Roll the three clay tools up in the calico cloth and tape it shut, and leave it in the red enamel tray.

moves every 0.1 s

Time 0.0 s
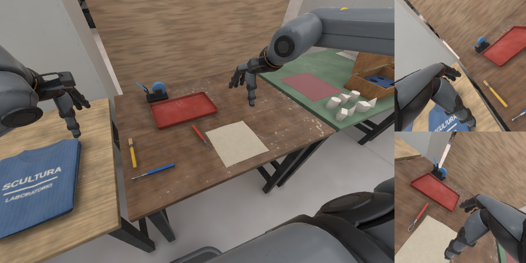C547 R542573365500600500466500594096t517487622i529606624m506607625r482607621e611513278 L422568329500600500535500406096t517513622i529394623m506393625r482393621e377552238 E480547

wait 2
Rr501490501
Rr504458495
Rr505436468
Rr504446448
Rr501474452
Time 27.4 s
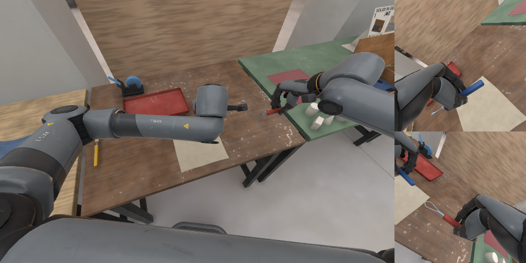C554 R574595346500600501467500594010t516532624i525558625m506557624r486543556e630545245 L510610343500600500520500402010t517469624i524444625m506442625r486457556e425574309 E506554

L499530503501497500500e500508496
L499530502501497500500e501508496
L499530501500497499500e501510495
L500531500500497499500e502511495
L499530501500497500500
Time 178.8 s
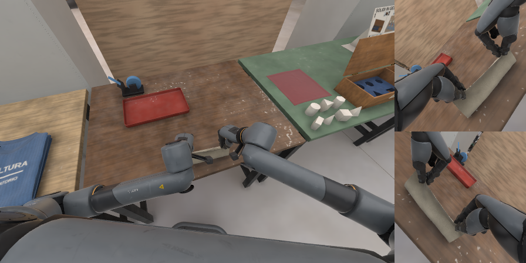C554 R530638334499600502447498585000t515540624i524550625m506551625r486543556e612590254 L494636325500600502499502400000t516459625i524448625m506452625r486457557e410605266 E506554

R497505510495500497500 L497506512494500500500
R498506509495500497500 L497507510494500499500
R498507507495500497500 L497508508494500500500
R498507506496500497500 L497509508495500500500
R498508505497500497500 L498510507496500500500
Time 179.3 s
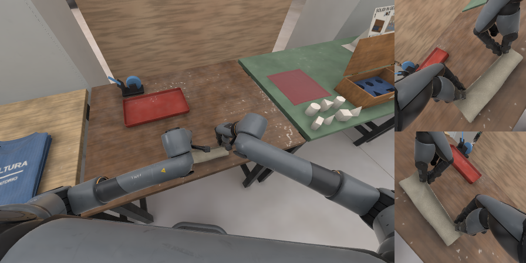C554 R529642338505600493447509584000t515540624i524550625m506551625r486543556e608590262 L492640330501600491499491400000t516459625i524448625m506452625r486457557e412605268 E506554

R498508504497500497500 L499510506496500500500
R498507503497500498500 L500508504497500500500
R499505503498500499500 L500507503498500500500
R500503501 L500505501
R500502500 L500504500
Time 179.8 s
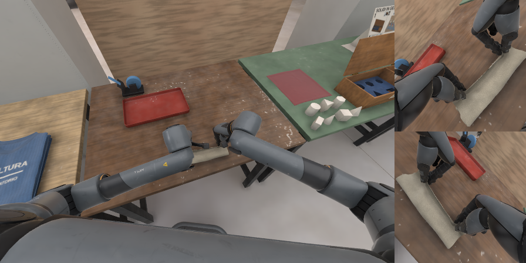C554 R528645339508599488448514584000t515540624i524550625m506551625r486543556e605591265 L492645332501599486499486401000t516459625i524448625m506452625r486457557e413605269 E506554

R500502500
L500501500
R500500500
hold
hold
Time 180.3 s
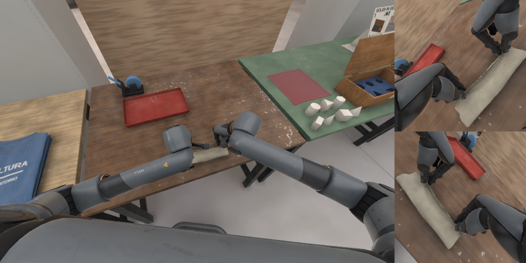C554 R528646340508599488448514584000t515540624i524550625m506551625r486543556e605591265 L492645332501599486499486401000t516459625i524448625m506452625r486457557e413605269 E506554

hold
hold
hold
hold
hold
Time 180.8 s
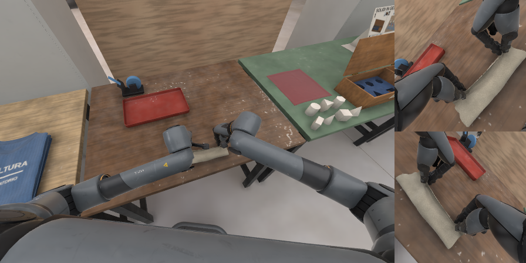C554 R528646340508599488448514584000t515540624i524550625m506551625r486543556e605591265 L492645332501599486499486401000t516459625i524448625m506452625r486457557e413605269 E506554

hold
hold
hold
hold
hold
hold
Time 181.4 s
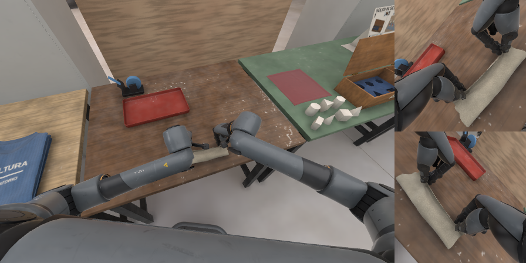C554 R528646340508599489448514584000t515540624i524550625m506551625r486543556e605591265 L492645332501599486499486401000t516459625i524448625m506452625r486457557e413605269 E506554

hold
hold
hold
hold
hold
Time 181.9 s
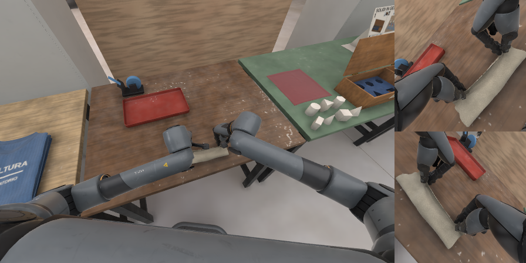C554 R528646340508599489448514584000t515540624i524550625m506551625r486543556e605591265 L492645332501599486499486401000t516459625i524448625m506452625r486457557e413605269 E506554

R499500503t506530486i499484493m500485491 L498500503t504469485m500514491
R498500505t504519491i499492496m500493494r500499503 L497500506t503480491i499507497m500506495r500501503
R498501507t502502497i501506500m500505498r500500506 L497501507t501498497i500497499m500493499r500503507
R498502508t502492499i501511500m500511499r500498509 L498501507t501508499i501491500m500487499r500501507
R499502508t502490500i501510499m500511500r500498507 L498501507t500511499i501488500m500487500r500501506
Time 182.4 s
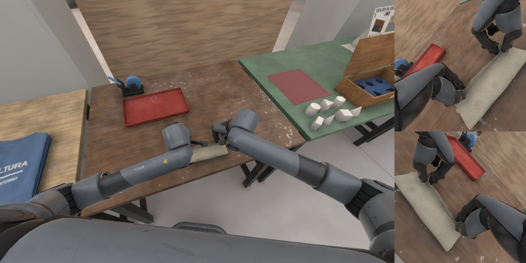C554 R528646343508599488448514584002t517538623i524557625m506557624r487541563e604591267 L491646335500599486499486401002t517462623i524443625m506443624r487459563e413605270 E506554

R499502507t501488501i501511499m500509501r500499504 L499500507t500511500i501490499m500489500r500500505
R498500507t500495501i500504500m500503501r500500502 L499500507t500505500i500497499m500496500r500501503
R497499506500500500500r500500501 L499501507
R498500506t500501500m500499500 L499501506m500502500
R499500505i500499500 L499500505
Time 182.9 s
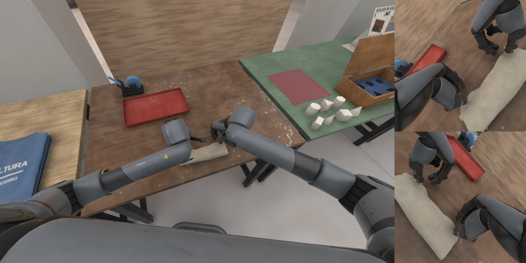C554 R527646346508599488448514584015t517531624i525563625m506563625r487540566e602591270 L490646339500599486499486401016t517469623i525437624m506437624r487460567e414604272 E506554

Rt500501500
hold
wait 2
R500497500 L497489502t500504500i500496500m500495500e497495506
R500494501 L494479504t500510500i501490500m500490500
R499491501 L491475505t500512500i501488500m500487500
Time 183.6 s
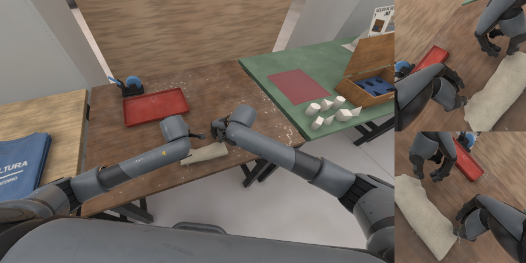C554 R527645347508599488448514584015t517531624i525563624m506562625r487540566e602591270 L489641340501599486499486401022t517473623i525434624m506434624r487460567e412603274 E506554

R499490501 L489475505499499500500
R499490500 L484474506499495499500
R499489500502499501500 L480475508499490497500
R499489499505499503500 L478476509499487495500
R500489497507498505500 L476477510499486495500
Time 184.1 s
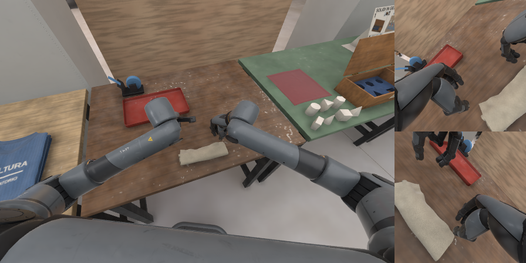C554 R526639347506599492447510584015t517531624i525563624m506562625r487540566e603590270 L480628344507599485511484402040t517482623i526425624m506424624r487460567e409600273 E506554

R499489495508498507500 L474479510499486496500
R499490494508498507500 L472482509498486496500
R497491492508498506500e510500483 L471483509498485495500e493496496
R496491490509498506500 L471483511499485495500
R496493489509498507500 L469485513499485496500
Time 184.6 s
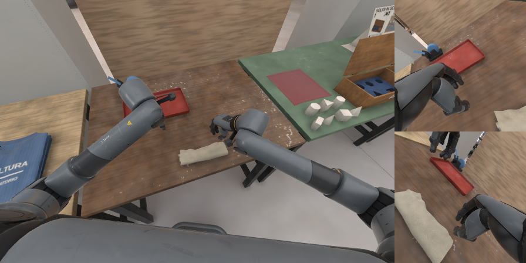C554 R524634344494600508443490582015t517531624i525563624m506562625r487540566e608591260 L465618350521597486536479409041t517482623i526425624m506424624r487460567e406599271 E506554

R497494489509497507500 L467486514499484495500
R497496489509497507500 L465487513499484495500
R496498488509498507500 L462488512499484495500
R496500487508498506500 L460490512499484495500
R497501488508498506500 L460491513499484495500
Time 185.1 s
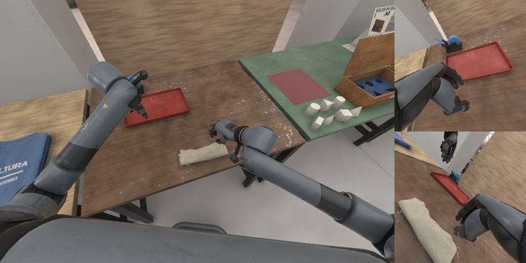C554 R522632338481595524442470576015t517531624i525563624m506562625r487540566e611594247 L446611357534594492559472424041t517482623i526425624m506424624r487460567e404599270 E506554

R497502489508498506500 L461492513499483495500
R496502490508498506500 L463491511499483495500
R496503492507498506500 L463493511498484495500
R497505492507498505500 L463495512499484495500e496495505
R497505493506499504500 L463497512499483495500e496495504
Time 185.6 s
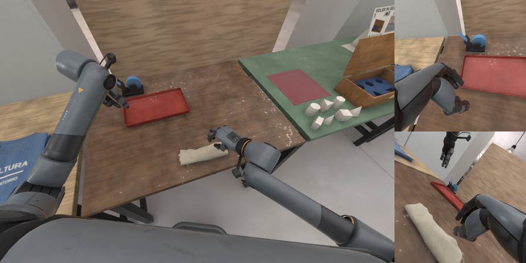C554 R519633334470588536443453568015t517531624i525563624m506562625r487540566e609599235 L425607364545589502576463446041t517482623i526425624m506424624r487460567e404598271 E506554

R497505494505499504500 L463498512499483495500
R498503497503499503500 L464499512499484495500
R499501499 L465499512499484495500
L466498513499484495500
L467499513499485495500
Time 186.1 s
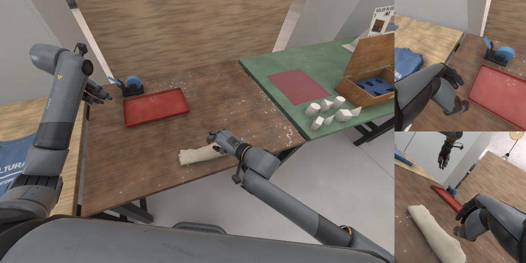C554 R518634332466585540445448565015t517531624i525563624m506562625r487540566e607601230 L406605372551584515584454473041t517482623i526425624m506424624r487460567e403595276 E506554

L467499512499485496500
L467499511499485496500
L468500511499486496500
L468501512499487496500
L469502512499487496500
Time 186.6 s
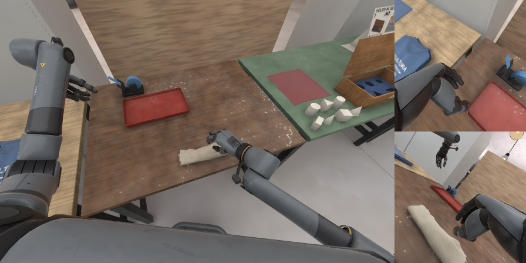C554 R518634332466585540445448565015t517531624i525563624m506562625r487540566e607601230 L388605379553580527584445497041t517482623i526425624m506424624r487460567e403589283 E506554

L471503512500487496500
L472502511500487497500
L473502511499488497500
L476502510499488497500
L480503508500490497500
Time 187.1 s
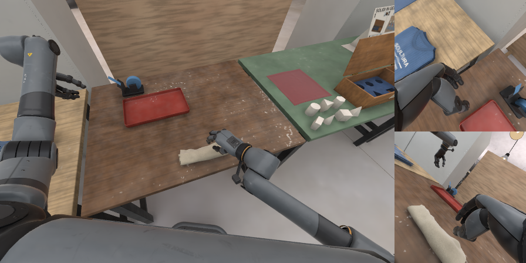C554 R518634332466585540445448565015t517531624i525563624m506562625r487540566e607601230 L373607385552577538578439517041t517482623i526425624m506424624r487460567e403581291 E506554

L488502505500494499500
hold
hold
L500500499
hold
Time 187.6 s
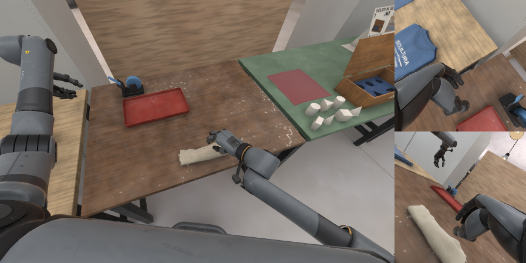C554 R518634332466585540445448565015t517531624i525563624m506562625r487540566e607601230 L369607387551576540576438521041t517482623i526425624m506424624r487460567e403578293 E506554

hold
hold
L500500500
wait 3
R500500499
R500500497 B502500501
R500500495 B504500501
R500500495 B506500500
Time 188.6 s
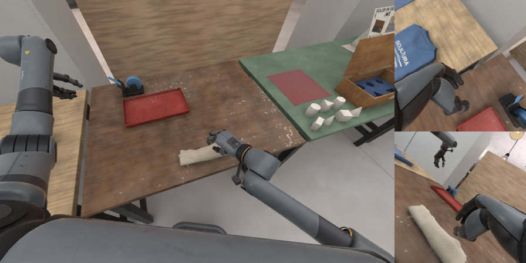C554 R518634331466585540445448565015t517531624i525563624m506562625r487540566e607601230 L369607387551576541576438521041t517482623i526425624m506424624r487460567e403578293 E506554

R499500494 B507500500
R499500492 B509500500
R499500490 B510500500
R499501489 B511500500
R499500489 B512500500
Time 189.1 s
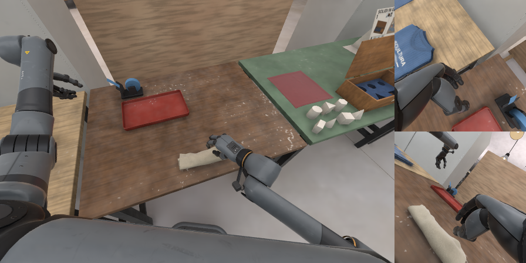C554 R518634326466585540445448565015t517531624i525563624m506562625r487540566e606601225 L369607387551576540576438521041t517482623i526425624m506424624r487460567e403578293 E506554

R499500487 B513500500
R499500487 B514500500
R498500486 B515500500
R498500485 B515500500
R498500484 B516500500
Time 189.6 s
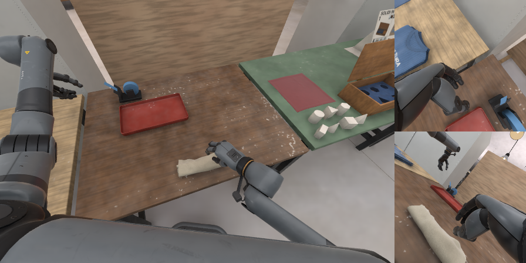C554 R517634319466585540445448565015t517531624i525563624m506562625r487540566e605600217 L369607387551576540576438521041t517482623i526425624m506424624r487460567e403578293 E506554

R499500484 B516500500
R499501484 B516500500
R498500484 B517500500
R498500484 B517500500
R499500485 B516500500
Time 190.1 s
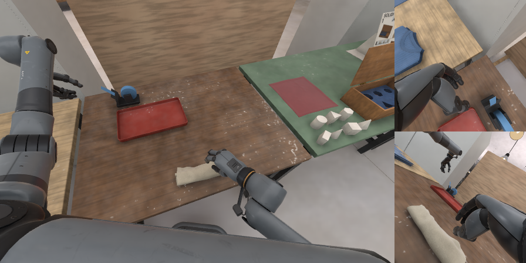C554 R516634310466585540445448565015t517531624i525563624m506562625r487540566e603599208 L369607387551576540576438521041t517482623i526425624m506424624r487460567e403578293 E506554

R499500485 B515500500
R499500485 B515500500
R498500486 B514500500
R498500487 B513500500
R499500488 B512500500
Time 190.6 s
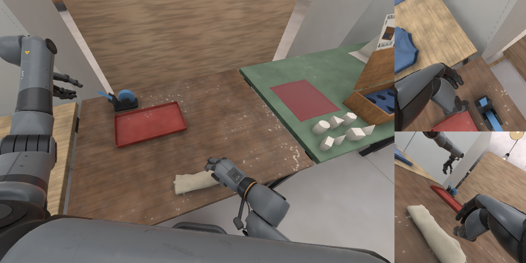C554 R515634302466585540445448565015t517531624i525563624m506562625r487540566e602596200 L369607387551576540576438521041t517482623i526425624m506424624r487460567e403578293 E506554

R499500489 B511500500
R499500490 B510500500
R499500492 B509500500
R499500493 B507500500
R500500494 B506500500
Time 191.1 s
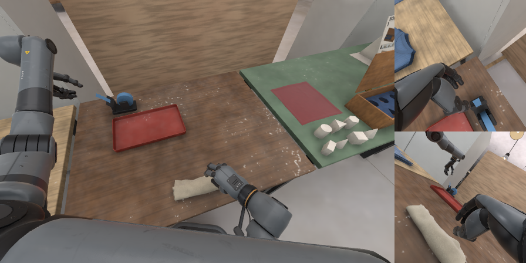C554 R515634297466585540445448565015t517531624i525563624m506562625r487540566e600594195 L369607387551576540576438521041t517482623i526425624m506424624r487460567e403578292 E506554

R500500495 B504500500
B503500500
R500500499
hold
hold
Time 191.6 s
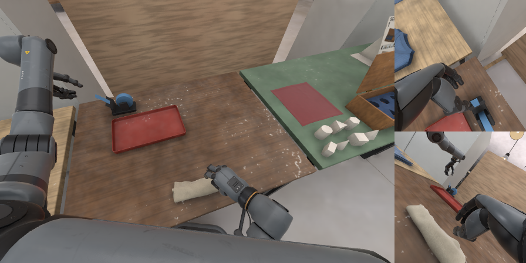C554 R515634296466585540445448565015t517531624i525563624m506562625r487540566e600593194 L369607387551576540576438521041t517482623i526425624m506424624r487460567e403578293 E506554

hold
Lt500503501i500495501m500505499
Lt500513502i501486503m500519488
Lt500522501i502476501m500527472
Lt500526498i502477498m500526457
Lt500520497i501484497
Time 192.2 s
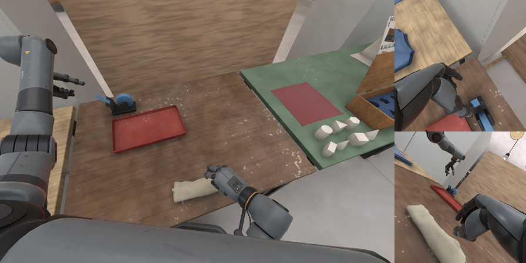C554 R515634296466585540445448565015t517531624i525563624m506562625r487540566e600593194 L369607387551576540576438521058t517501625i528403626m506452597r487460567e403578293 E506554

Li501492498m500505479
Lm500501492
Lm500500496
L501501500t501498501i500502501
L503505501t500492502i499508501
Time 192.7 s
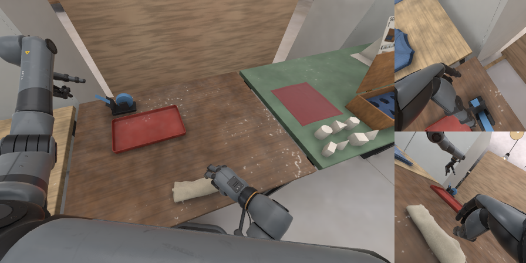C554 R515634296466585540445448565015t517531624i525563624m506562625r487540566e600593194 L370607387551576540576438521070t517513622i529395624m506456576r487460567e404579293 E506554

L506509503t500489502i499511501
L508512504t500487501i499511500
L509513505i499511500
L510513505t500494500i499512500
L510513506i499512500
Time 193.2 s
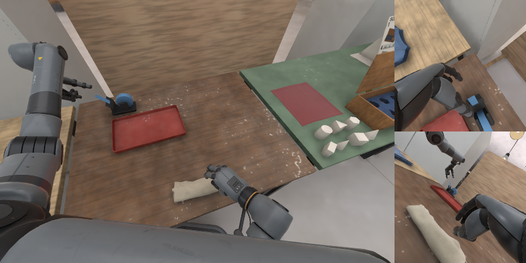C554 R515634296466585540445448565015t517531624i525563624m506562625r487540566e600593194 L374614389551576540576438521046t517497626i527413625m506456575r487460567e406581293 E506554

L509514506t500498498i499512500
L510515507t500492499i499512500
L510515507t500490500i499512500
L509514506t500489500i500505500
L508513505t500490500i500505500
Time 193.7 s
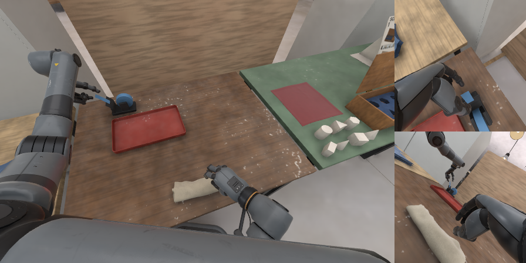C554 R515634296466585540445448565015t517531624i525563624m506562625r487540566e600593194 L379622393551576540576438521028t517488624i526430625m506456575r487460567e409583295 E506554

L506511504t500491500
L503506503t500490500
Lt500498500i500505499m500500499
Lt500490498i499512497m500500497r500500498
Lt500497500i500499500m500500499r500500501
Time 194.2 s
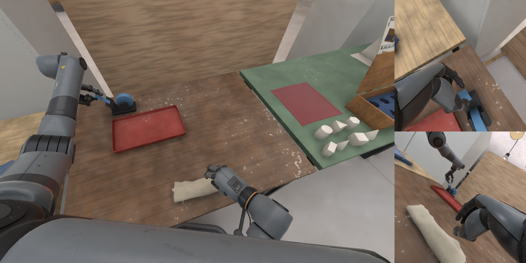C554 R515634296466585540445448565015t517531624i525563624m506562625r487540566e600593194 L381625394551576540576438521015t517477624i525437624m506456574r487460566e411583295 E506554

Lt500494499i500503499r500500499
Lt500501501i501493502m500500502r500500501
L501500500m500500501
hold
hold
